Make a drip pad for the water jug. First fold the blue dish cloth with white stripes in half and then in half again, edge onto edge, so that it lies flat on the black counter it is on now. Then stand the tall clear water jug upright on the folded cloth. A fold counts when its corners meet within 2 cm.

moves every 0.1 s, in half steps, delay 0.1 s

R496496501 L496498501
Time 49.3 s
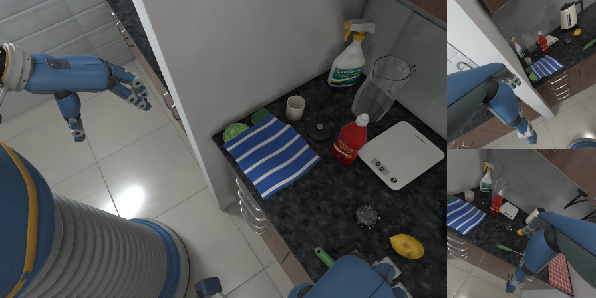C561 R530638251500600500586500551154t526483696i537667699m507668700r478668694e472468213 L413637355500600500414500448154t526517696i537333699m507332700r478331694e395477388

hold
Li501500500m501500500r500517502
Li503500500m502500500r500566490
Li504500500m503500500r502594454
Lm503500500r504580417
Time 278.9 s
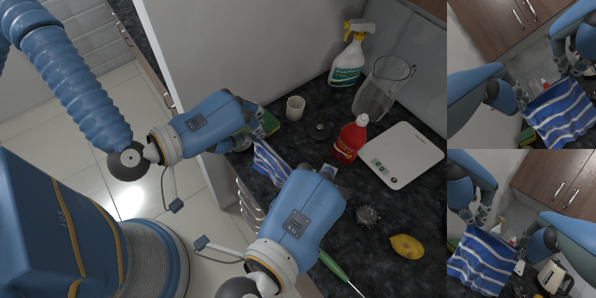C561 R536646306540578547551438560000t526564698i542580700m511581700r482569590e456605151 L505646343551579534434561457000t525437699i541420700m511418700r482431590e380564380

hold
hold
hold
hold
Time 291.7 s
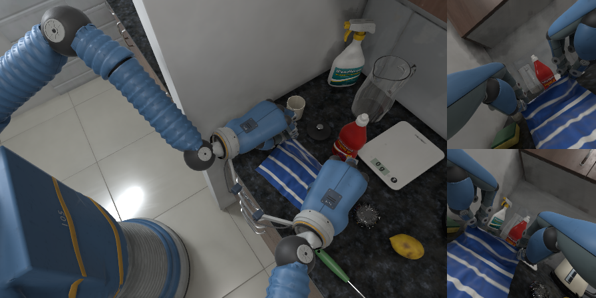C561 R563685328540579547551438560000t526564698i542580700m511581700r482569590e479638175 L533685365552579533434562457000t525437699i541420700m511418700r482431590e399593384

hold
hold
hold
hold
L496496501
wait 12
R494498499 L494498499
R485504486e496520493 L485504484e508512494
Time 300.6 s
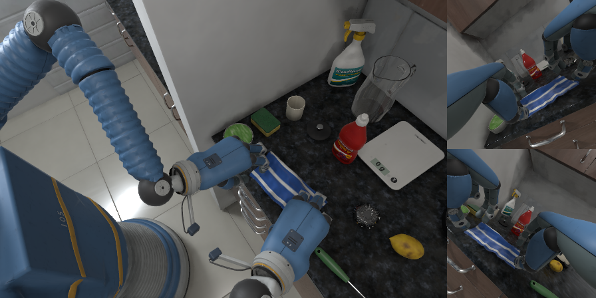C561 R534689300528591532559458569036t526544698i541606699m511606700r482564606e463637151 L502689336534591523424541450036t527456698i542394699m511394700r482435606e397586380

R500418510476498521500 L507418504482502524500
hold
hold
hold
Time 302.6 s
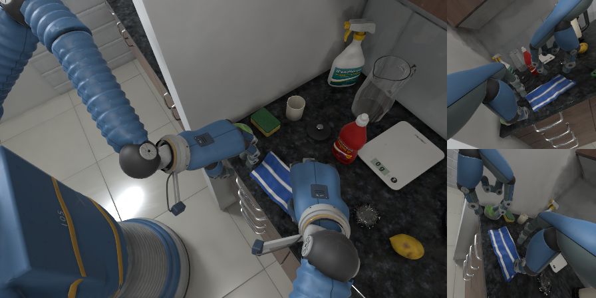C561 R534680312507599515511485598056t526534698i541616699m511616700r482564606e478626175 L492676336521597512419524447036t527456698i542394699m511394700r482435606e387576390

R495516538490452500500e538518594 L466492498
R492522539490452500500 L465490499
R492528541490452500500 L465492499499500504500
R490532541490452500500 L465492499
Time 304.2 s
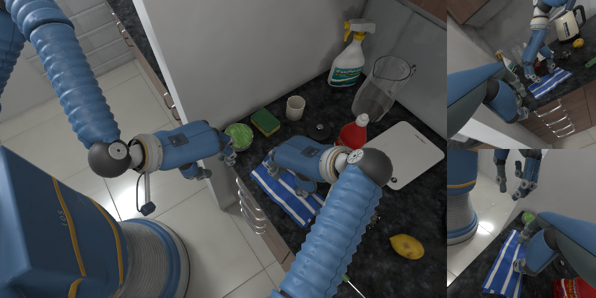C561 R530694328500600500436500577056t526534698i541616699m511616700r482564606e490632225 L477674334517598511418521447036t527456698i542394699m511394700r482435606e381571394

R498534501
R496548501
R496548501
R496538499
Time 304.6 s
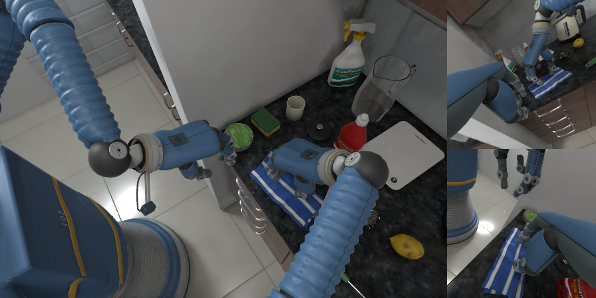C561 R530700329500600500436500577056t526534698i541616699m511616700r482564606e490633225 L477674334517598511418520447036t527456698i542394699m511394700r482435606e381571394

R496528499
R496516499
hold
hold
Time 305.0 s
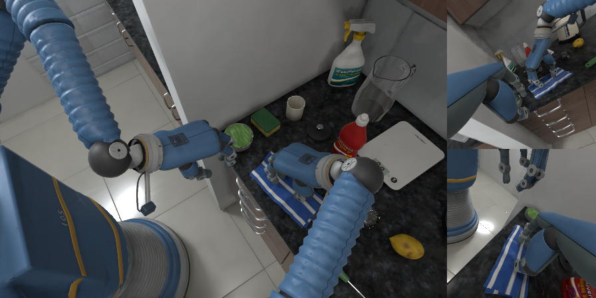C561 R530705329500600500436500577056t526534698i541615699m511616699r482564606e490635225 L477674334517598511418520447036t527456698i542394699m511394700r482435606e381571394

Ri501501501
hold
R498502500
R496504499
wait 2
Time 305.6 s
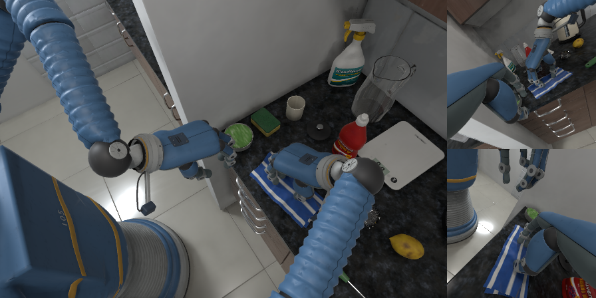C561 R530704329500600501436500577056t526534698i542615700m511616699r482564606e490636224 L477674334517598511418520447036t527456698i542394699m511394700r482435606e381571394

R496506499
Ri500502500
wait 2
Rt500505500i500496500m500495500
R496504499
R496504499500500500500i500495500m500495500
Rt500504500i500495500m500495500
Rt500504500i500495500m500495500
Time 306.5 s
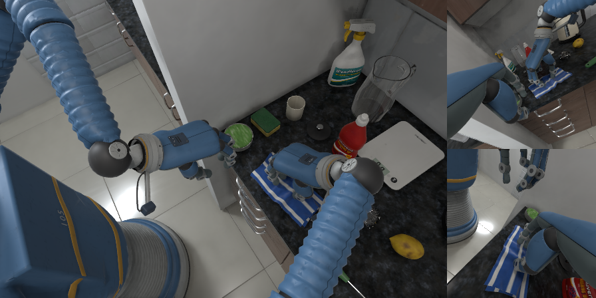C561 R530705329500600500436500577048t526538698i542612700m511611699r482564606e490636224 L477674334517598511418520447036t527456698i542394699m511394700r482435606e381572394

Rt500504500i500495500m500495500
Rt500505500i500495500m500495500
Rt500505500i500495500m500495500
Rt500505500i500495500m500495500
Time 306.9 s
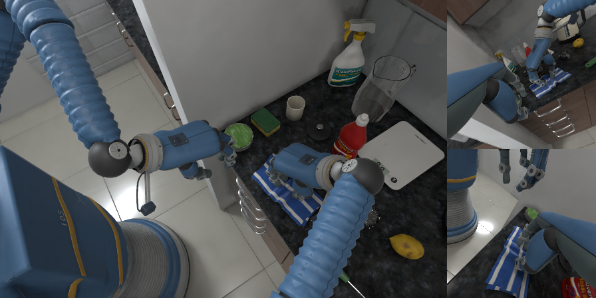C561 R530704329500600501436500577039t526541698i542606700m511605699r482564606e490636224 L477674334517598511418520447036t527456698i542394699m511394700r482435606e381572394

Rt501505500i500495500m500495500
Rt501505500i500495500m500495500
Rt500505500i500495500m500495500
Rt500505500i500495500m500495500
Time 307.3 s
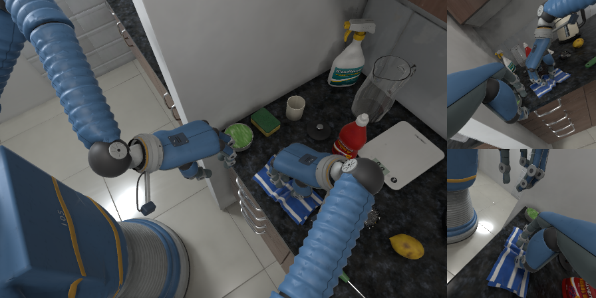C561 R530704329500600501436500577028t526546698i542600700m511599700r482564606e490636224 L477674334517598511418520447036t527456698i542394699m511394700r482435606e381572394

Rt500505500i500495500m500495500
Rt500506500i500495500m500495500
Rt500506500i500495500m500495500
Rt500506500i500495500m500495500
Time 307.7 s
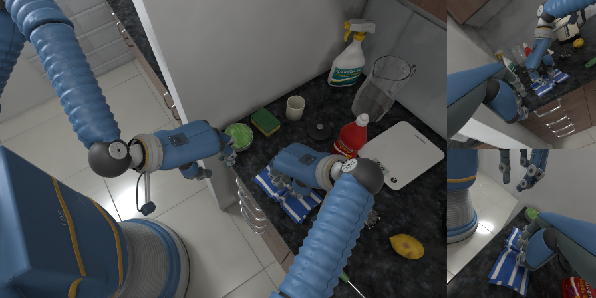C561 R530704329500600500436500577016t526551698i542594700m511593700r482564606e490636224 L477674334517598511418520447036t527456698i542394699m511394700r482435606e381572394

Rt500506500i500495500m500495500
Rt501506500i500495500m500495500
Rt501507500i500495500m500495500
Rt501507500i500495500m500494500
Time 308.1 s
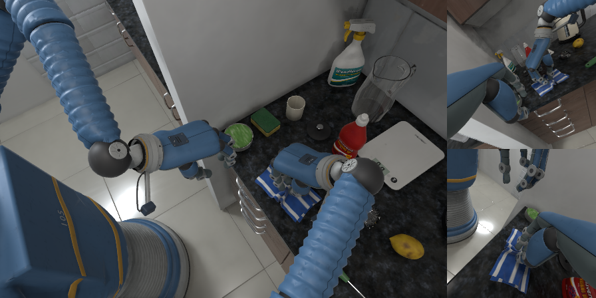C561 R530704329500600500436500577005t526557699i542588700m511587700r482564606e490636224 L477674334517598511418520447036t527456698i542394699m511394700r482435606e381572394

R496504501t500508499i500494500m500494499
Rt500505498i500498499m500498499
Rt502519494i498492497m499492496r500501497
Rt503531489i496487495m498486493r500500495
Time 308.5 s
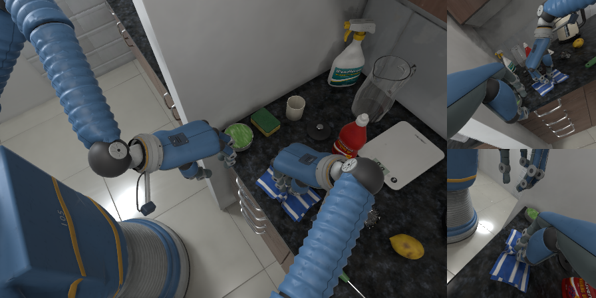C561 R530704329501600500436500577000t526559699i542583700m512583700r482564606e490635224 L477674334517598511418520447036t527456698i542394699m511394700r482435606e381572394

Rt504539485i496483493m498482491
Rr500500495
Ri496484493r500500495
hold
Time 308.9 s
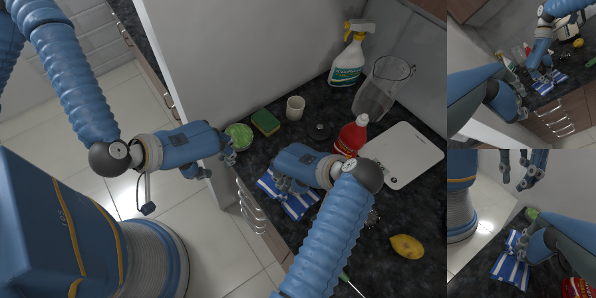C561 R530704329500600500436500577000t527561699i543582700m512582700r482564601e490636224 L477674334517598511418520447036t527456698i542394699m511394700r482435606e381572394

Rr500501496
Rr500501496
R496492499r500501496
R496484499r500501496
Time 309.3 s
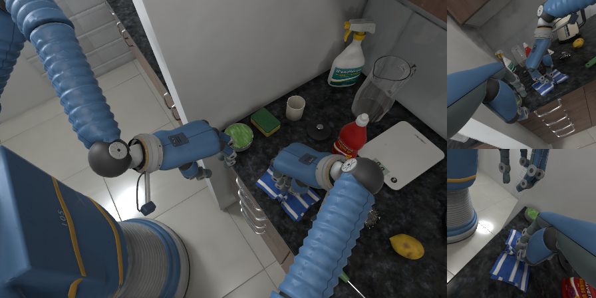C561 R530704329500600501436500577000t527561699i542582700m513582700r482566595e490636224 L477674334517598511418520447036t527456698i542394699m511394700r482435606e381572394

R496474499r500502497
R496464501
R496456501r500502498
R495448505500502500500
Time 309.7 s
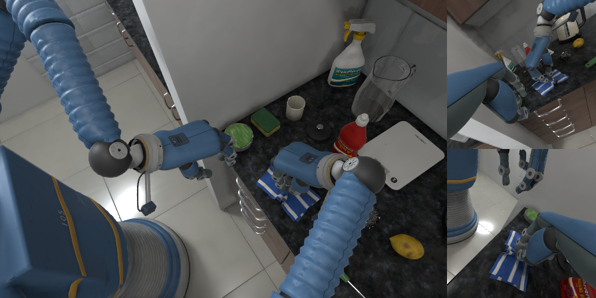C561 R530702328500600501436500577000t527561699i542582700m513583700r482567591e490634224 L477674334517598511418520447036t527456698i542394699m511394700r482435606e381571394

R492440506500504500500
R489432510500506500500
R488424514498506500500e495476519
R485424517498508500500
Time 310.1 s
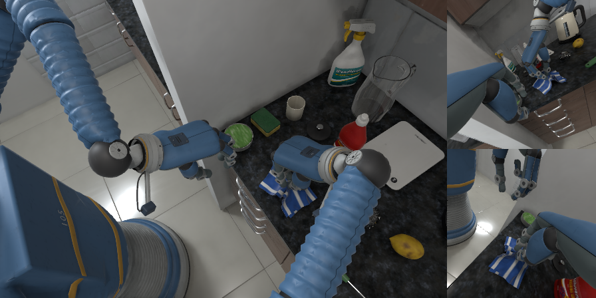C561 R530694329500600501438499578000t527561699i542582700m513583700r482569590e490630224 L477674334517598511418520447036t527456698i542394699m511394700r482435606e381571394

R481430526500510500500
R477442535500516500500
R470454544500520500500
R467462549500522500500
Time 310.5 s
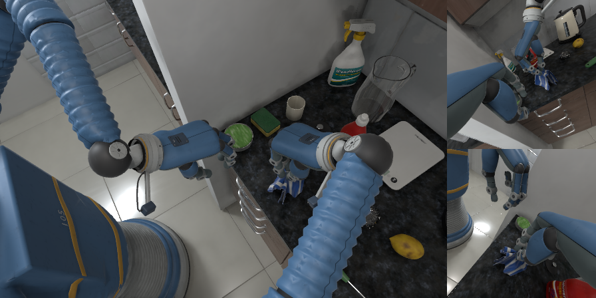C561 R528683333500600500442500581000t527561699i542582700m513583700r482569590e490625225 L477674334517598511418520447036t527456698i542394699m511394700r482435606e381572394

R470470544500518498500
R479480528502512499500
hold
R495496503
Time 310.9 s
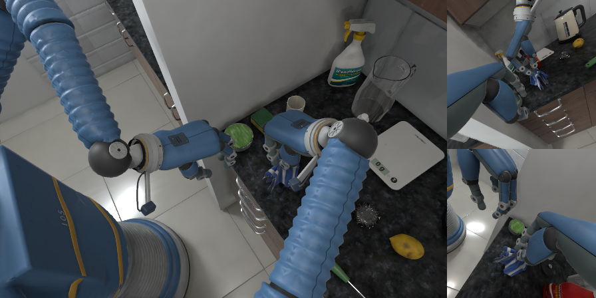C561 R524678340501600499451501587000t527561699i542582700m513583700r482569590e489621225 L477674335517598511418520447036t527456698i542394699m511394700r482435606e381572394

hold
hold
hold
hold
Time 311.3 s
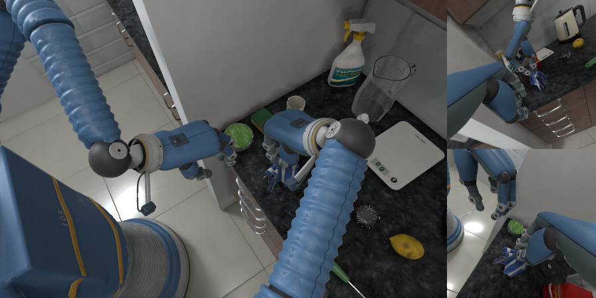C561 R524678340501600500452500588000t527561699i542582700m513583700r482569590e489621225 L477674334517598511418520447036t527456698i542394699m511394700r482435606e381572394

hold
hold
hold
hold
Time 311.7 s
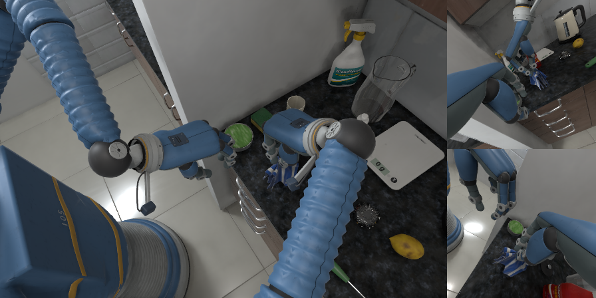C561 R523678340501600501452500588000t527561699i542582700m513583700r482569590e489621224 L477674334517598511418520447036t527456698i542394699m511394700r482435606e381572394

hold
hold
hold
hold
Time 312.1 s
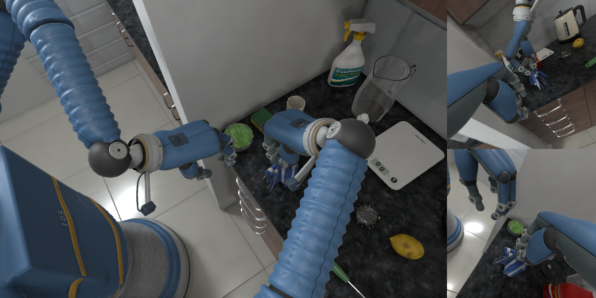C561 R524678340501600501452500588000t527561699i542582700m513583700r482569590e489621224 L477674334517598511418520447036t527456698i542394699m511394700r482435606e381572394

hold
hold
hold
hold
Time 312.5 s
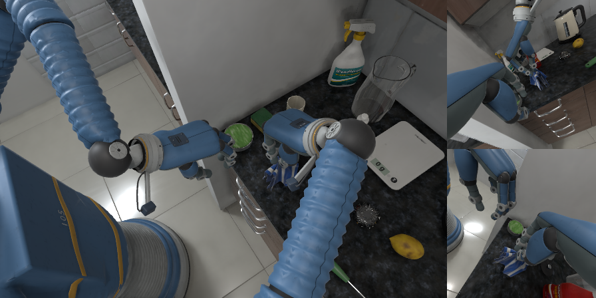C561 R524678340501600501452500588000t527561699i542582700m513583700r482569590e489621224 L477674334517598511418520447036t527456698i542394699m511394700r482435606e381572394

hold
hold
hold
hold
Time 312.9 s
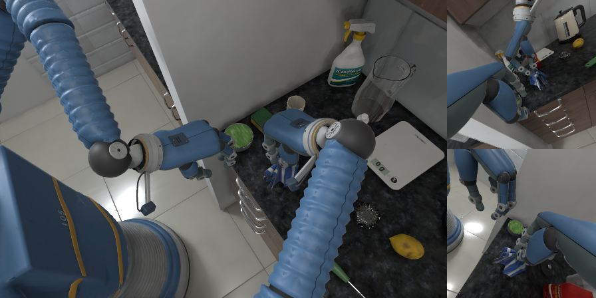C561 R524678340501600501452500588000t527561699i542582700m513583700r482569590e489621224 L477674334517598511418520447036t527456698i542394699m511394700r482435606e381572394

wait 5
R499496496
R509496480
R523494458e502516490
R533494442
R537494433
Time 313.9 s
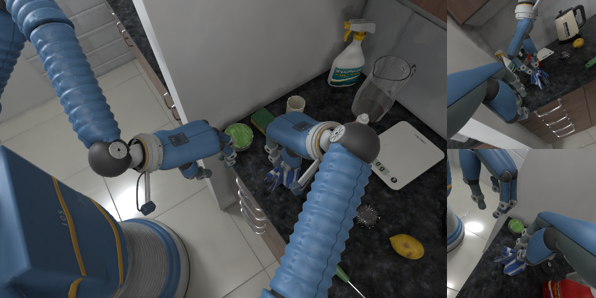C561 R526678337501600500452500588000t527561699i542582700m513583700r482569590e489621223 L477674335517598511418520447036t527456698i542394699m511394700r482435606e381572394

R535494433
R535494433
R535494435
R537494435
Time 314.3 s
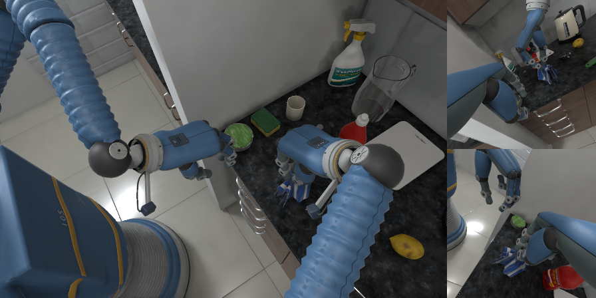C561 R532678326501600501452499588000t527561699i542582700m513583700r482569590e489623217 L477674334517598511418520447036t527456698i542394699m511394700r482435606e381571394

R535494435e501508494
R532498438496500499500e501512496
R518510461492500498500
R502524490489500495500
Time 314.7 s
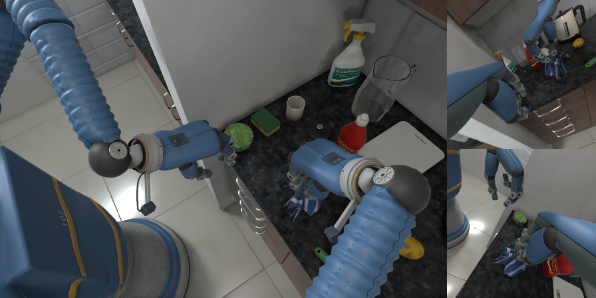C561 R538677315501600501452499588000t527561699i542582700m513583700r482569590e489623212 L477674334517598511418520447036t527456698i542394699m511394700r482435606e381572394

R487532517485500492500
R480534532484500492500
R475532541484500490500
R473532543484500490500
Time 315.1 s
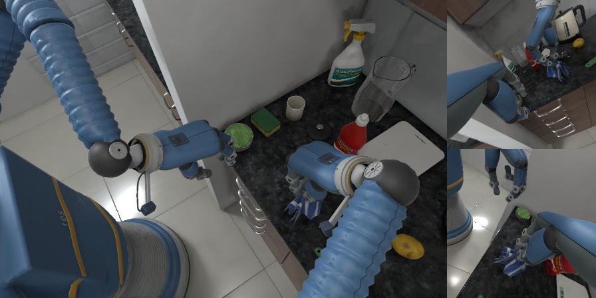C561 R537683317504600494452507587000t527561699i542582700m513583700r482569590e489623214 L477674335517598511418520447036t527456698i542394699m511394700r482435606e380572394

R469532548484500490500
R466532551482500489500
R465530555483500487500e501498568
R465528555481500487500e498500572
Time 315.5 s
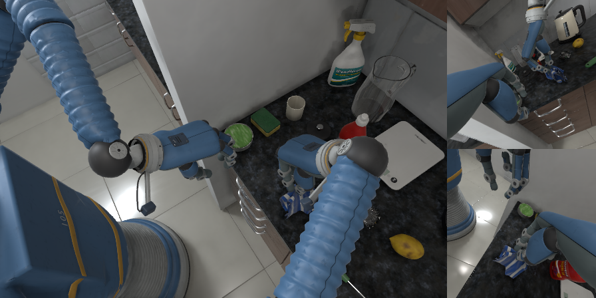C561 R534688324509598484453518586000t527561699i542582700m513582700r482569590e489621221 L477674334517598511418520447036t527456698i542394699m511394700r482435606e381572394

R464528555481500487500
R464528553481500487500
R464530553481498487500
R465530555483498487500
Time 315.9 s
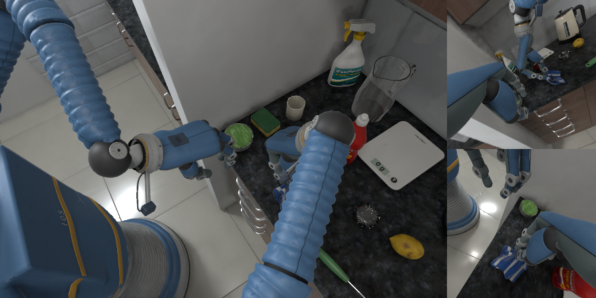C561 R529694332515595473454531583000t527561699i542582700m513582700r482569590e489620231 L477674334517598511418520447036t527456698i542394699m511394700r482435606e381571394

R465530555482498489500
R465530557482500489500
R465530557481500487500e481510598
R465528555483500487500
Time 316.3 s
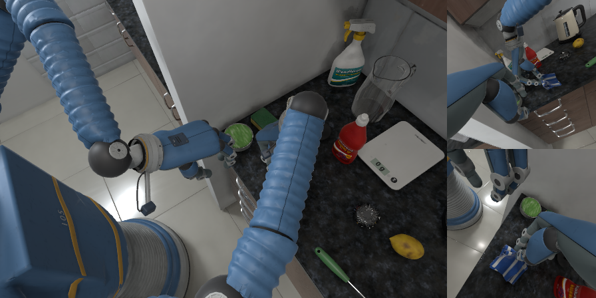C561 R524699340520591463456542579000t527561699i542582700m513582700r482569590e487618244 L477674334517598511418520447036t527456698i542394699m511394700r482435606e381571394

R474520539
R484510523493500494500
hold
hold
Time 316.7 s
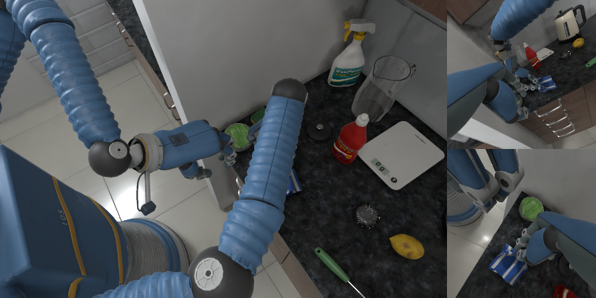C561 R521702346524586456458550576000t527561699i542582700m513582700r482569590e484618255 L477674335517598511418520447036t527456698i542394699m511394700r482435606e381571393

hold
R496496499502498499500
hold
hold
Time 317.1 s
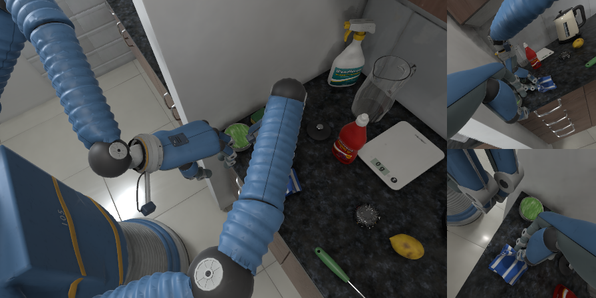C561 R521702346525586456458550576000t527561699i542582700m513582700r482569590e484618255 L477674334517598511418520447036t527456698i542394699m511394700r482435606e381571393

R498496501500500500500
hold
hold
hold
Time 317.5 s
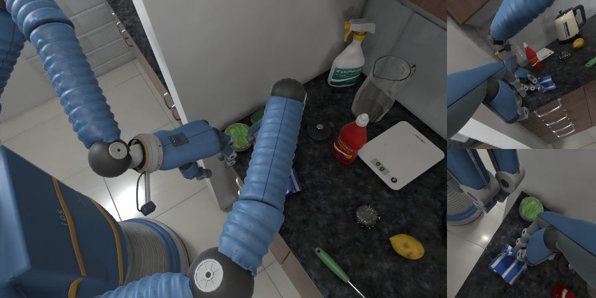C561 R521702346525587457458550576000t527561699i542582700m513582700r482569590e484618255 L477674334517598511418520447036t527456698i542394699m511394700r482435606e381571394

R496496499
R500486494
R504466484502500500500
R510446476
R514434468503500503500
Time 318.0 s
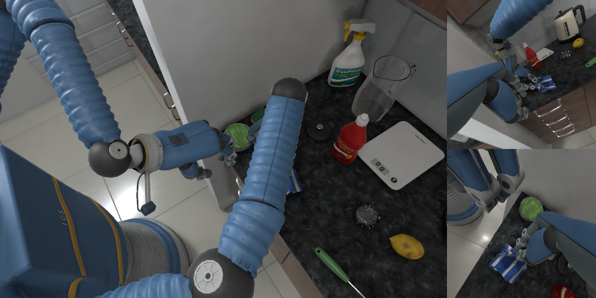C561 R522700345525587457458550576000t527561699i542582700m513582700r482569590e484617254 L477674334517598511418520447036t527456698i542394699m511394700r482435606e381571394

R514430468503500503500
R516430469503500503500e501490488
R518430469503508503500
R520430470501520502500
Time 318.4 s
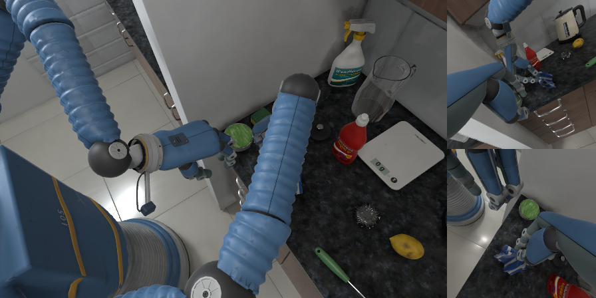C561 R525690340524588459457547577000t527561699i542582700m513582700r482569590e485613249 L477674334517598511418520447036t527456698i542394699m511394700r482435606e381571394

R527430468500532500500
R531430469500542500500
R532436471498548500500
R532448473498550500500
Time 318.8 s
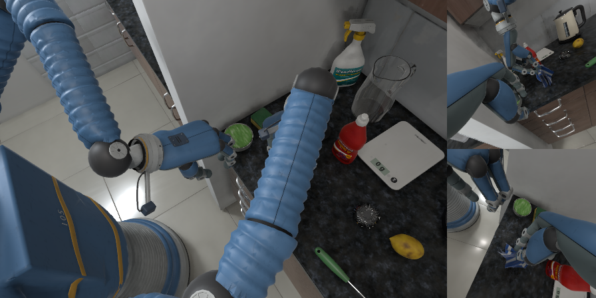C561 R529679335516589457471546584000t527561699i542582700m513583700r482569590e484608245 L477674334517598511418520447036t527456698i542394699m511394700r482435606e381571394

R526464480498552500500e496494507
R522476485499552498500
R519486490499552498500
R517490490499550498500
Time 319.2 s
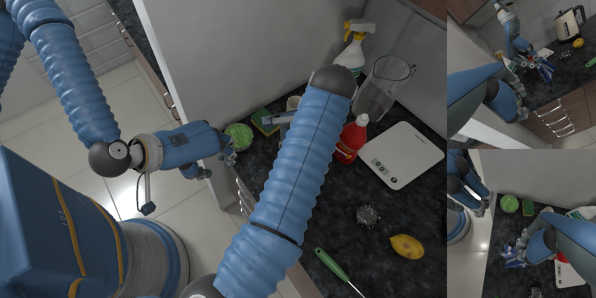C561 R533674331502589454496547588000t527561699i542582700m513583700r482569590e484605244 L477674334517598511418520447036t527456698i542394699m511394700r482435606e381571394

R515492489500550498500
R516492487500550498500
R516494487500550498500e502504499
R516494487500550498500
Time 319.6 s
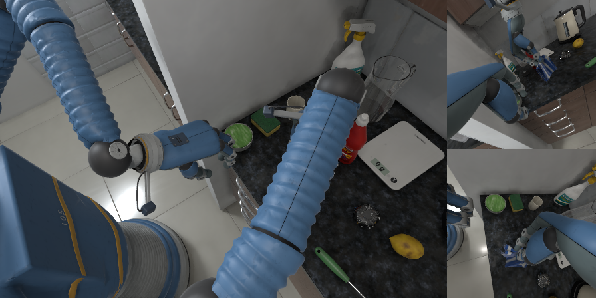C561 R535673329489588454521547586000t527561699i542582700m513583700r482569590e483603242 L477674334517598511418520447036t527456698i542394699m511394700r482435606e381571394

R516496487500550498500
R516496487500550498500
R516496487500550498500
R516496485500550500500
